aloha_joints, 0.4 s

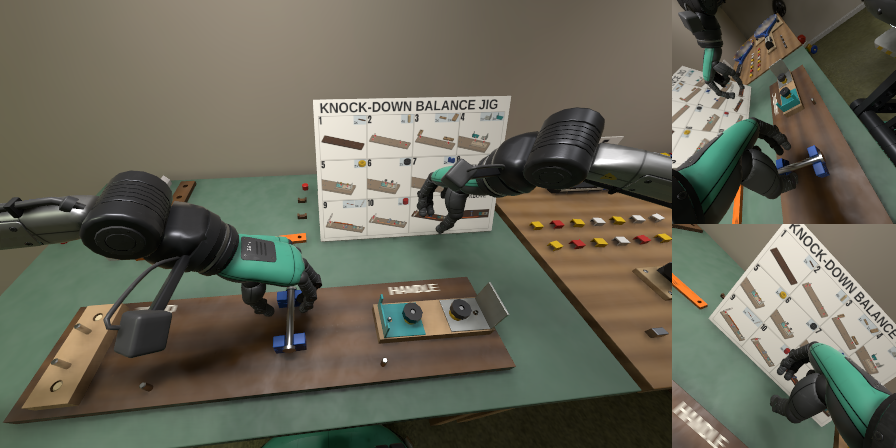R joints 92 80 -81 133 -115 65 -134, 451 -224 121, 0 1 -100, 98 20 1, 30, tips 15 24 124, 24 70 125, 7 69 125, -10 40 66, -21 39 59. L joints 109 62 -103 140 93 -47 -2, 313 49 95, -2 0 -100, -20 98 1, 34, tips 15 -22 125, 24 -72 126, 7 -72 125, -10 -41 66, -21 -40 59. Torso joints 234. Base. Head -5 38. Camera 145 -8 437, 69 -7 -72, -9 -100 1
[1.902, 1.077, -1.804, 2.435, 1.631, -0.825, -0.040, 0.36, 0.015, -0.022, 0.125, 0.024, -0.072, 0.126, 0.007, -0.072, 0.125, -0.010, -0.041, 0.066, -0.021, -0.040, 0.059, 1.597, 1.395, -1.408, 2.316, -1.999, 1.143, -2.332, 0.31, 0.015, 0.024, 0.124, 0.024, 0.070, 0.125, 0.007, 0.069, 0.125, -0.010, 0.040, 0.066, -0.021, 0.039, 0.059, 0.234, 0.000, 0.000, 0.000, -0.088, 0.662]

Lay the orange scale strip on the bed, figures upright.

[1.940, 1.138, -1.840, 2.445, 1.579, -0.820, 0.046, 0.36, 0.015, -0.023, 0.125, 0.024, -0.072, 0.126, 0.006, -0.071, 0.125, -0.010, -0.041, 0.066, -0.021, -0.040, 0.059, 1.597, 1.395, -1.409, 2.316, -2.000, 1.142, -2.332, 0.32, 0.015, 0.024, 0.124, 0.024, 0.069, 0.125, 0.007, 0.069, 0.125, -0.010, 0.040, 0.066, -0.021, 0.039, 0.059, 0.235, 0.000, 0.000, 0.000, -0.088, 0.662]
